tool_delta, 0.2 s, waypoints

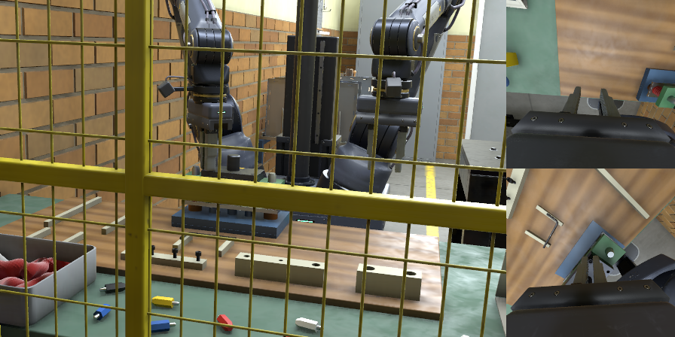R -78 239 1215, 0 100 0, -46 0 89, 9. L 246 211 1126, 0 100 0, -97 0 26, 37. Base. Camera 376, 1 20 98, 100 -4 0

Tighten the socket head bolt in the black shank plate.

R501500500500500559491 L500500500 B500500500
